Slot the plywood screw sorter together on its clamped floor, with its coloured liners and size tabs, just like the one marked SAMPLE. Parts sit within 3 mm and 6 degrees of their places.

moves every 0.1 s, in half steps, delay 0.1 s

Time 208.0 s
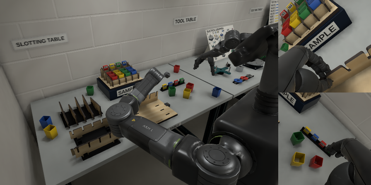C532 R592608482500600500435500576096t515488623i521606624m504606625r487607622l472604602e683564438 L503642462495600504554506416004t515463624i524444626m506444626r490457556l478459551e483603368

Lt500502500i500497500m500497500
Lt500505500i500495500m500495500r500502503l500501503
Li500496500r500501503
Lr500502506l501502506
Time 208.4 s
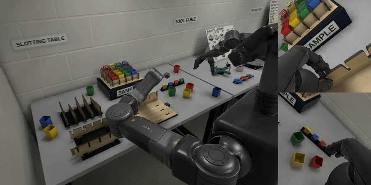C532 R592608482500600500435500576096t515488623i521606624m504606625r487607622l472604602e683564438 L503642461495600504554506416012t515467624i524439626m506439626r490458558l478460553e483603368

Ll501501504
L499484498l501500502
L501460497r500500502l500500502
L494442487r500500502
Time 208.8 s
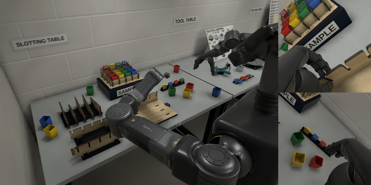C532 R592608482500600500435500576096t515488623i521606624m504606625r487607622l472604602e683564438 L503639462495600504555506416014t515468624i524439626m506438626r490459563l479460557e483602368

L481438467r500500502
L463450443499500498500r500500502l501500502
L450468418e447486429
L440486403r500501501e442496411
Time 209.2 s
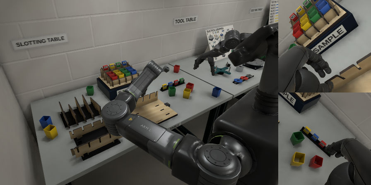C532 R592608482500600500435500576096t515488623i521606624m504606625r487607622l472604602e683564438 L498630454495600503554506416014t515468624i524439626m506438626r490459565l479461559e476598360

L437494398499500498500e444502403
L439500399498500497500e453508402
L439502399498500497500e460508397
L439500399e467504393
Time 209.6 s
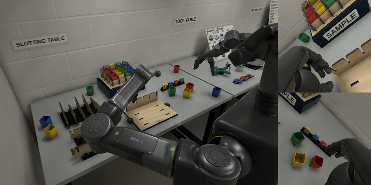C532 R592608482500600500435500576096t515488623i521606624m504606625r487607622l472604602e683564438 L486629434496600503555505416014t515468624i524439626m506438626r490460566l479461560e466599339

L438502397496500498500
L437500398
L438500400498502497500
L438500400
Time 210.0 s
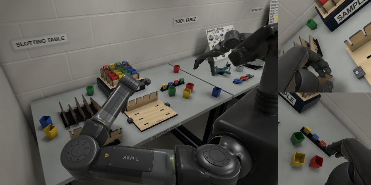C532 R592608482500600500435500576096t515488623i521606624m504606625r487607622l472604602e683564438 L472629412498600502554503416014t515468624i524439626m506438626r490460566l479461560e462600316

L438502397498500497500
L440504400
L441508405e520490394
L451512420497500499500
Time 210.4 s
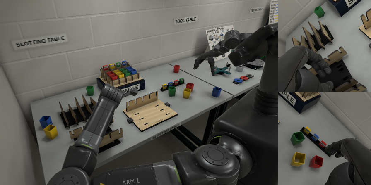C532 R592608482500600500435500576096t515488623i521606624m504606625r487607622l472604602e683564438 L461630394499600501554501416014t515468624i524439626m506438626r490460566l479461560e464599294

L465520442
L481520467499500498500
hold
hold
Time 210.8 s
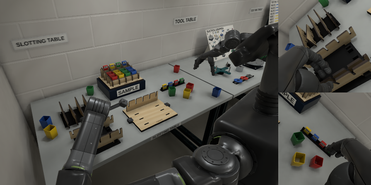C532 R592608482500600500435500576096t515488623i521606624m504606625r487607622l472604602e683564438 L455634383500600500554500416014t515468624i524439626m506438626r490460566l479461560e467599285

L500498500
hold
L500500500
L501512502
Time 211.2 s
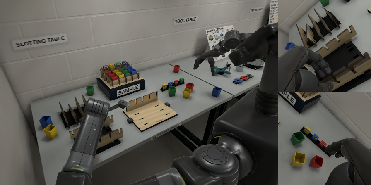C532 R592608482500600500435500576096t515488623i521606624m504606625r487607622l472604602e683564438 L455634383500600500554500416014t515468624i524439626m506438626r490460566l479461560e467599285

L505524504
L505530504
L503530501
L502528499
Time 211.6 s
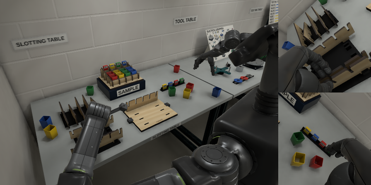C532 R592608482500600500435500576096t515488623i521606624m504606625r487607622l472604602e683564438 L455639384500600500554500416014t515468624i524439626m506438626r490460566l479461560e467601285

L502526499
L500516500
hold
hold
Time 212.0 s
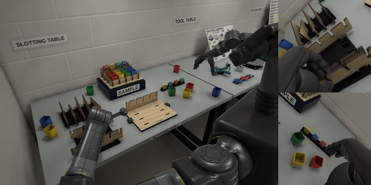C532 R592608482500600500435500576096t515488623i521606624m504606625r487607622l472604602e683564438 L455643384500600500554500416014t515468624i524439626m506438626r490460566l479461560e467601284

hold
hold
hold
L501498502
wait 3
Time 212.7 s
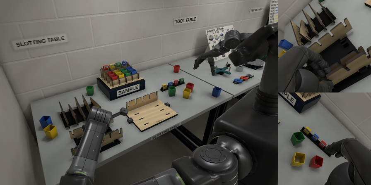C532 R592608482500600500435500576096t515488623i521606624m504606625r487607622l472604602e683564438 L455643384500600500554500416014t515468624i524439626m506438626r490460566l479461560e467602285

Lt500495500i500506500m501506500
hold
Lt500495500i500507500m500506500
Lt500495500i500507499m500507499
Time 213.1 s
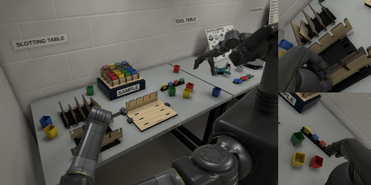C532 R592608482500600500435500576096t515488623i521606624m504606625r487607622l472604602e683564438 L455643384500600500554500416004t515463625i524444626m507444626r490460566l479461560e467602285

Lt500498499i500505499m500504499
Lt501491497i499504498m500504498r500500499l500500499
Lt502481493i498507497m499506496r500500497l500500497
Lt503476490i497510496m499509495
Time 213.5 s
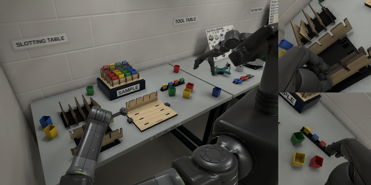C532 R592608482500600500435500576096t515488623i521606624m504606625r487607622l472604602e683564438 L455643384500600500554500416001t515462624i524446626m507446625r490460565l479461559e467602285

Li497510495r500500497l501500497
Li497512495m499511495r500500497l501499498
L502484499l501499498
L502460499r500500497l500500498
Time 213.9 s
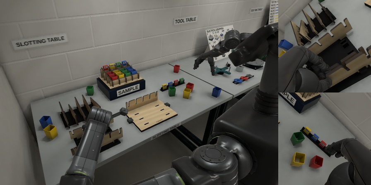C532 R592608482500600500435500576096t515488623i521606624m504606625r487607622l472604602e683564438 L455642384500600500554500416000t515461624i524446625m507446626r490460561l479460555e467601285

L500436500
L500422500t503478491r500499497l500500498
L507424507
L521436522501500502500
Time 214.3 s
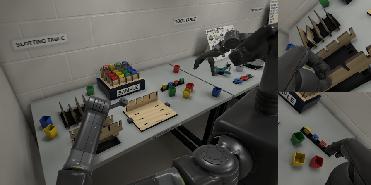C532 R592608482500600500435500576096t515488623i521606624m504606625r487607622l472604602e683564438 L456629385500600500554500416000t515461624i524446626m507446626r490460558l479460553e466599287

L538456544505500504500m498511494r499499499l500499498e485488548
L557476566506500506500e482494564
L570496579509500506500e484500582
L577506586509500506500r500499499l500499499e486506592
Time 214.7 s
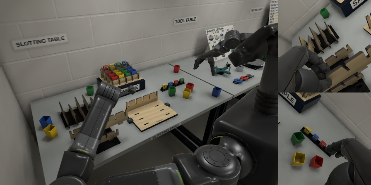C532 R592608482500600500435500576096t515488623i521606624m504606625r487607622l472604602e683564438 L466623397497600504554506416000t515461624i524446626m505447625r490459557l478459551e463597300

L578508588510500505500
L578510588512500507500
L580512587512500507500
L580512587510500508500
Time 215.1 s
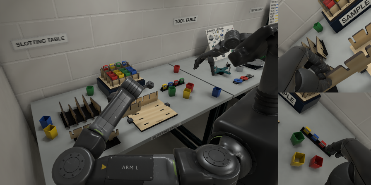C532 R592608482500600500435500576096t515488623i521606624m504606625r487607622l472604602e683564438 L484626417492599512554515417000t515461624i524446626m504447625r490458556l478458551e462600321

L578510588509500506500e521506610
L578510588510500505500e528504610
L577510586512500507500e535506606
L579516585512500507500e543512603
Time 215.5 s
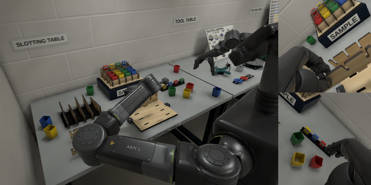C532 R592608482500600500435500576096t515488623i521606624m504606625r487607622l472604602e683564438 L497628433488598518553522418000t515461624i524446626m504447625r490458556l478458551e467601343

L574520581512500507500e548514593
L566536572509500506500e548522578
L547546551507500503500e538528554
L522550524
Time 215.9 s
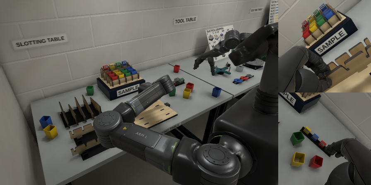C532 R592608482500600500435500576096t515488623i521606624m504606625r487607622l472604602e683563438 L511635449484596523552528419000t515461624i524446626m504447625r490458556l478458551e477605360

L504540502
L500520496
hold
L500496496501502502500
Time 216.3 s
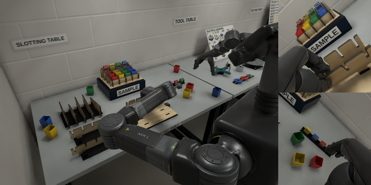C532 R592608482500600500435500576096t515488623i521606624m504606625r487607622l472604602e683564438 L511640449484596524552529420000t515461624i524446626m504447625r490458556l478458551e477608360

hold
hold
L499498498
Lt502478491i497513495r500499500
L501498497502502499500
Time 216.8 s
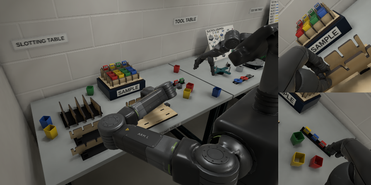C532 R592608482500600500435500576096t515488623i521606624m504606625r487607622l472604602e683564438 L511640450484596524551529419000t515461624i524446626m504447625r490458556l478458551e477608359

L501500494506504501500
L500502496506506501500
L501504497
L501504497
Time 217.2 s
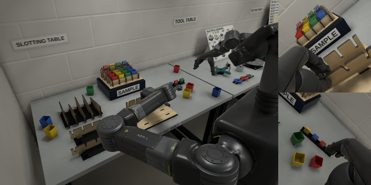C532 R592608482500600500435500576096t515488623i521606624m504606625r487607622l472604602e683564438 L511641449484595527549532419000t515461624i524447626m504447625r490457556l478458551e476609358

L501504494
L503502493
L503500491
L505502490
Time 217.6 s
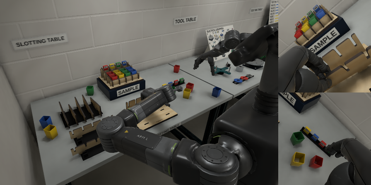C532 R592608482500600500435500576096t515488623i521606624m504606625r487607622l472604602e683564438 L512642449484595527549532419000t515461624i524447626m504447625r490457556l478458551e476610358

L504502488
L502502492496500498500
L496500500491500494500
L490500511484500489500i497513494m501509495
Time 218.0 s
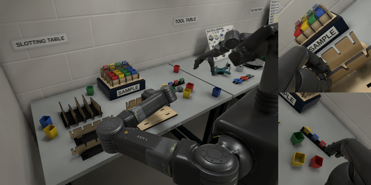C532 R592608482500600500435500576096t515488623i521606624m504606625r487607622l472604602e683564438 L512642448486596525549529418000t515462624i524447626m504447625r490457556l478458551e476610358

L486502519476500485500
L485506521473500484500e511480521
L486510519476500485500m500508496
L490512511485500491500
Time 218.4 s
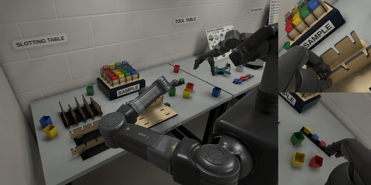C532 R592608482500600500435500576096t515488623i521606624m504606625r487607622l472604602e683564438 L510644451497600507552508415000t515462624i524447625m507447625r490457556l478458551e478607361

L496508505494500494500
L500502500
L501502497m499507496
hold
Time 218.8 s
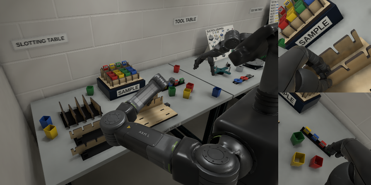C532 R592608482500600500435500576096t515488623i521606624m504606625r487607622l472604602e683564438 L509644452498600506552506415000t515462624i524447625m507447625r490457556l478458551e479607362

hold
Lt501483494i497510496m499506498
Lt500494498i499503499m500502499
Lt500501500i500499500m500499500
Lt500501500i500499500
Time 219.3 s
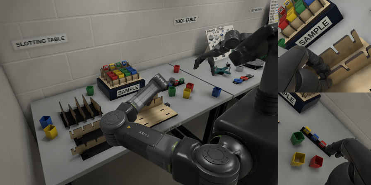C532 R592608482500600500435500576096t515488623i521606624m504606625r487607622l472604602e683564438 L509644452498600506552506415002t515463624i524446626m507446625r490457556l478458551e479607362

Lt500502500i500499500m500498500
Lt500502500i500498500m500498500
Lt500505500i501492500m500494500r500501501l500501501
Li500494500r500502504
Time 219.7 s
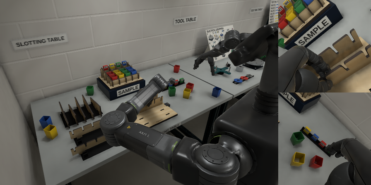C532 R592608482500600500435500576096t515488623i521606624m504606625r487607622l472604602e683564438 L510645452498600506552506415008t515466625i525442626m507443625r490457556l478458551e479607362

Lt500502500m499496500l500501504
Lr500501507l501501503
L499494498i499500500l501501506
L499472498r500500504
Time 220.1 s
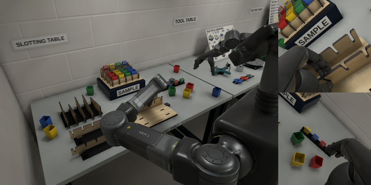C532 R592608482500600500435500576096t515488623i521606624m504606625r487607622l472604602e683564438 L509644452498600506552506415014t515468625i524438626m506439625r490460563l478460555e479607362

L497450495r500500502l500501504
L480436484r500500502l500500502
L457442471
L428458456497500499500e464476447
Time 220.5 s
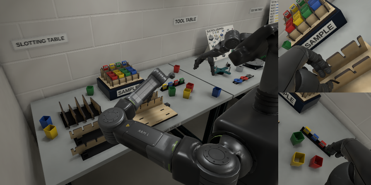C532 R592608482500600500435500576096t515488623i521606624m504606625r487607622l472604602e683564438 L506634450498600506552506415014t515468625i524438626m506439625r490459566l478461559e476602359

L411478443e457486430
L400492438497498499500e456496421
L399500436496498498500e461504418
L399500436e467504416
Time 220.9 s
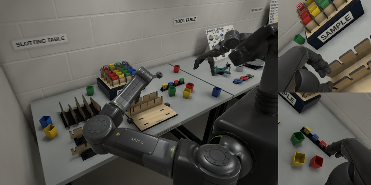C532 R592608482500600500435500576096t515488623i521606624m504606625r487607622l472604602e683564438 L487632438499600504552504415014t515468625i524438626m506439625r490459566l478461559e468601344

L399500436e473502418
L401502435497498499500e478502421
L399502436e483500425
L399500436497498499500
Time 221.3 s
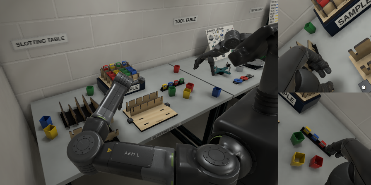C532 R592608482500600500435500576096t515488623i521606624m504606625r487607622l472604602e683564438 L466632425499600502553502415014t515468625i524438626m506439625r490459566l478461559e463601328

L399502436497498499500
L400506438
L408512443497500499500
L430518455
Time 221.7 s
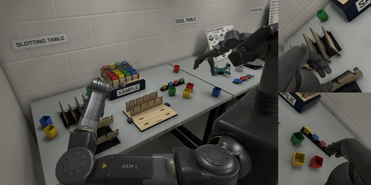C532 R592608482500600500435500576096t515488623i521606624m504606625r487607622l472604602e683564438 L446634413500600501554500416014t515468625i524438626m506439625r490459566l478461559e462602315

L454520470499498498500
L479514485
hold
hold
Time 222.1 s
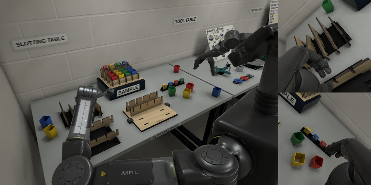C532 R592608482500600500435500576096t515488623i521606624m504606625r487607622l472604602e683564438 L440637410501600500555500416014t515468625i524438626m506439625r490459566l478461559e462603312

hold
hold
L504510500501502502500
L506522501499502503500
L504530500e501504497
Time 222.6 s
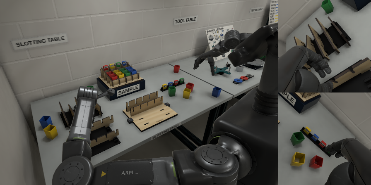C532 R592608482500600500435500576096t515488623i521606624m504606625r487607622l472604602e683564438 L441639410500600500554500416014t515468625i524438626m506439625r490459566l478461559e462604312

L503530501
L502526499
L502524499
L501512497
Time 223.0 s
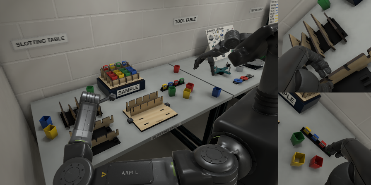C532 R592608482500600500435500576096t515488623i521606624m504606625r487607622l472604602e683564438 L441645410500600500554500416014t515468625i524438626m506439625r490459566l478461559e462605312

L501504497
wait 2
Lt500495500i500506500m500505500
hold
Lt500495500i500507499m500505500
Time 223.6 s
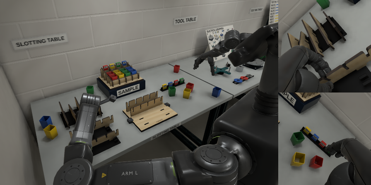C532 R592608482500600500435500576096t515488623i521606624m504606625r487607622l472604602e683564438 L441646410500600500554500416009t515466625i524441626m506441625r490459566l478461559e462606311

Lt500495500i500507499m500505500
Lt500497500i500504500m500505500
Li500501499m500501499
Lt501489496i498504498m500503498r500500498l501500499
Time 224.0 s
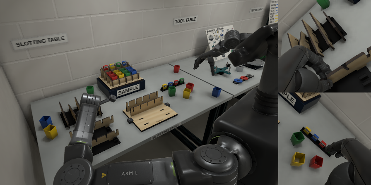C532 R592608482500600500435500576096t515488623i521606624m504606625r487607622l472604602e683564438 L441645410500600500554500416003t515464625i524446626m506446626r490459566l478461559e462606311

Lt502480492i498508496m499507496r500500497l501500497
Lt503476489i497511495m499510494
Lt502478490i497512495r500500497l500500497
Li497512495m499511494r500500497
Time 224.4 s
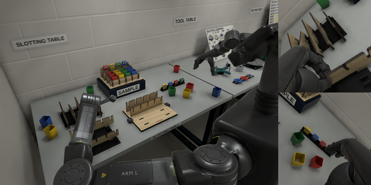C532 R592608482500600500435500576096t515488623i521606624m504606625r487607622l472604602e683564438 L441646410500600500554500416000t515461624i523446625m506446625r490460563l479461557e462606311

L501496497t503479491m499511495r500500497l500500498
L501482497r500500497l501499498
L501460497
L500438500r500499497l500499498
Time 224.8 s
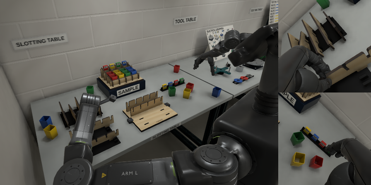C532 R592608482500600500435500576096t515488623i521606624m504606625r487607622l472604602e683564438 L441644410500600500554500416000t515461624i523446625m507446625r490460560l479460554e462605311

L500424500
L502418499
L501418497r499499498l500499498
L510422501
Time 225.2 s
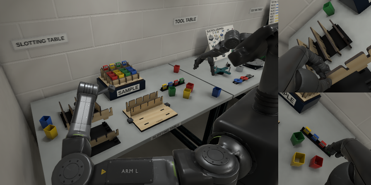C532 R592608482500600500435500576096t515488623i521606624m504606625r487607622l472604602e683564438 L441629410500600500554500416000t515461624i523446625m507446625r490459557l479459552e462599314

L524432508503500501500e500470514
L549454516505500504500e500478512
L574482526508500505500e500492512
L594504532508500505500
